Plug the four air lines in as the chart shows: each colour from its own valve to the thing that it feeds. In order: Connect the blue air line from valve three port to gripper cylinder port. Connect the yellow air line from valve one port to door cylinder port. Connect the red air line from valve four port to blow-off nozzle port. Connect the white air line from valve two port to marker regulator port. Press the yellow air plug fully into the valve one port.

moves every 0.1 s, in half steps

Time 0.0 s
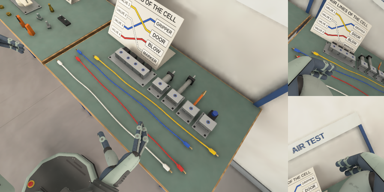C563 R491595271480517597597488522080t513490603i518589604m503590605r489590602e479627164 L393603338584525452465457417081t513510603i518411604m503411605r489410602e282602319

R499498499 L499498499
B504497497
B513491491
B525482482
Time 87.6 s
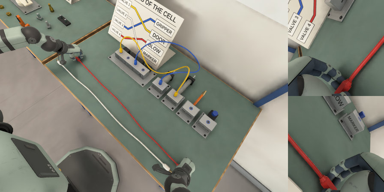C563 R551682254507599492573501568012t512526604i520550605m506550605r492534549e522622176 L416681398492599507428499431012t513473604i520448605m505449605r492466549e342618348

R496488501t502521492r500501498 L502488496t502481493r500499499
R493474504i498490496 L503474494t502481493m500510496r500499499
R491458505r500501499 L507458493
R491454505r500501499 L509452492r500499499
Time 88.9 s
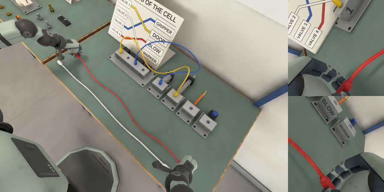C563 R550671257506600494574500567011t513526604i520550605m504550605r492536547e523619178 L418670396495600505429500430011t513473604i519449605m506450605r492464547e343615348

R521460525520516506500 L524444496484488477500
R522454529524518508500 L528436495480488473500
R525452532527520508500 L530432494481488471500
R523452530527520508500 L530432494481486471500e506496503
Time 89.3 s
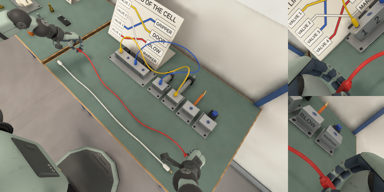C563 R555662263500599510582494556011t513526604i520549605m504550605r492536547e524618180 L425657395515599492435504424011t513473604i519449605m506450605r492464547e343612348

R523450530527520508500t501521492e507500513 L530432494481486471500
R523452530527520508500 L527436494478486471500
R523454530527518508500 L530434494480488470500
R525450532527518508500 L531442492481488471500
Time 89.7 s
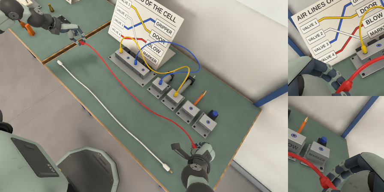C563 R560652271497595530590490542011t512526604i519549605m504550605r492536547e525617183 L432643393537591480444505417011t513473604i519449605m506450605r492464547e344611348

R523450530524520508500 L533454485481486471500
R522452532524520508500 L537470478481486471500
R522454532527520508500 L543486473481486471500
R522454532527520508500 L545496469480488470500
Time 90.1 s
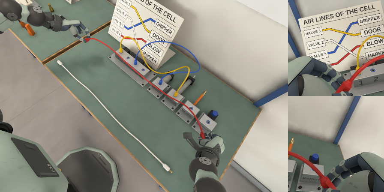C563 R565642279497588547596489526011t512526604i519549605m504550605r492536547e527615187 L441635389557578473454503411011t513473604i519449605m506450605r492464547e344612348

R520456530525518506500 L545500469480488470500
R515464530527518508500 L545500469480486470500
R508478529527520508500 L546498467481486471500
R505490528527520508500 L545498466481486471500
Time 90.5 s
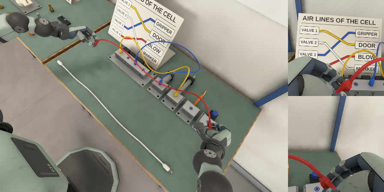C563 R569634287500577563599492510011t512526604i519549605m504550605r492536547e528614191 L452635383575559469463499407011t513473604i519449605m506450605r492464547e343614348

R502494528527520508500 L545500466480488470500
R499496528525518509500 L546500467480488470500
R499496528525518506500 L548500466481486471500
R501498530525520506500e505516523 L546504465484484474500e525518515
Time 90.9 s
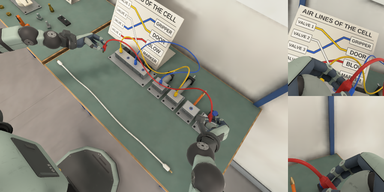C563 R570633294505564577600498495011t512526604i519549605m504550605r492536547e529616194 L463634376588536470471492405011t513473604i519449605m506450605r492464547e345617349

R501498530525520509500e506514527 L545510463487482477500
R501496530525518509500e506514527 L545522463493476484500
R499496528527520508500 L544532462500468494500
R499498528527520508500 L544540459504464499500
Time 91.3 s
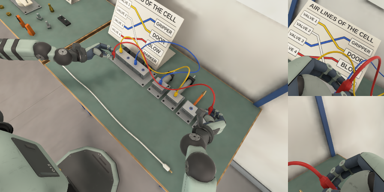C563 R570632301513549586598507481011t512526604i519549605m504550605r492536547e530619199 L473638369596524485487489401011t513473604i519449605m506450605r492464547e354620353

R496500528525520506500 L544542459504462499500
R492510527523520501500 L544542462504462499500
R481528524519522493500 L544542462506462500500
R473542518516524488500 L543536470506462500500
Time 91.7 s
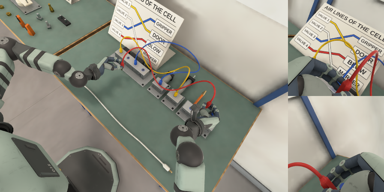C563 R569635307527535590594512468011t512526604i519549605m504550605r492536547e531622205 L483648362596524512514492401011t513473604i519449605m506450605r492464547e376625358

R466552516513524482500 L543528484507462499500
R464556515513524482500 L542520504506462497500
R468556513512526483500 L542510518506462497500
R477552508510526485500 L542506527504462499500t500480493m499508497
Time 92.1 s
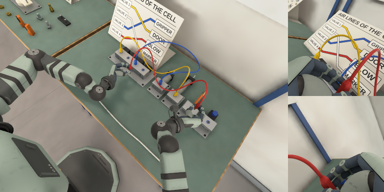C563 R564646310546522586587505452011t512526604i519549605m504550605r492536547e531627213 L493653363589522539541495409011t513473604i519449605m506450605r492464547e397636354

R487550504510528485500 L542506529504462499500
R493544501510526488500 L536506527504468496500
R496534501509520492500 L528504521504476496500
R494520500506512495500 L517500512503484497500
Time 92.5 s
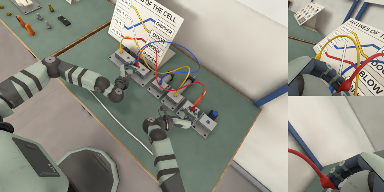C563 R563656310563512577578501437011t512526604i519549605m504550605r492536547e529628224 L501655369578519560561496421011t513473604i519449605m505450605r492464547e412638348

hold
L497496500500498500500
hold
hold
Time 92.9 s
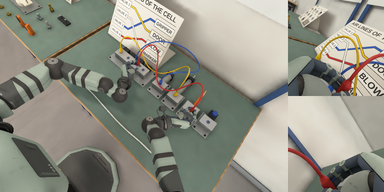C563 R562657310564510576576501435011t512526604i519549605m504550605r492536547e529628225 L501654370576519562564496423011t513473604i519449605m505450605r492464547e414639346

L499500499
R500500500 L500500500
R505504509 L506506503504500499500
R512510519 L514512509507498499500
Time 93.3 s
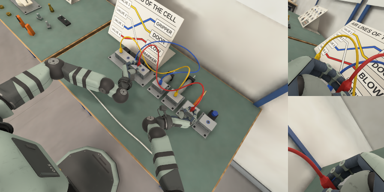C563 R563658312564510576576501435011t512526604i519549605m504550605r492536547e529628226 L503655371576518563564498423011t513473604i519449605m505450605r492464547e415638346

R518516527 L522520515508498500500
R520518530497500500500 L526522516510500499500
R518518525 L521520513509500497500
R511518517 L513520507509498497500
